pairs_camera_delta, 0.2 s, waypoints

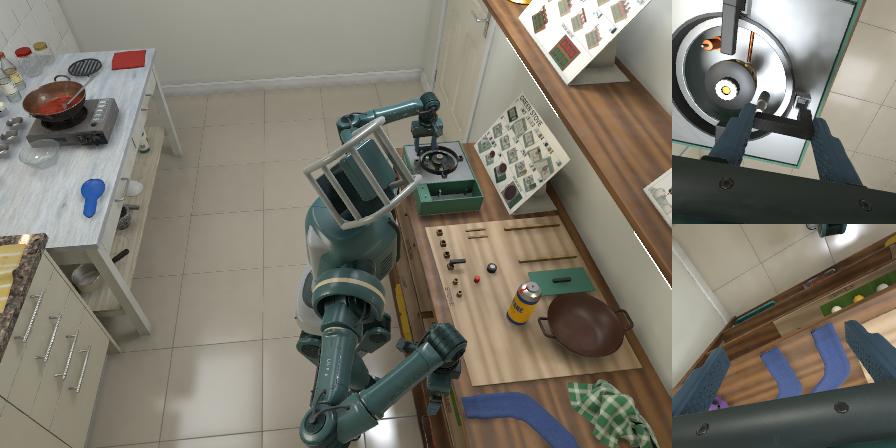R 225 373 1122, 1 66 75, 16 -74 65, 110. L 345 -297 1882, 5 65 76, -99 12 -3, 52. Base. Camera 1390, -1 -66 -75

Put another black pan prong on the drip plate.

R: position x=+0 y=+0 z=+0 | L: position x=+0 y=+10 z=+15 rotation rx=+0.3 ry=+0.0 rz=+0.0 grip=-10 | base forward=+0 left=+0 turn_left=+0.0
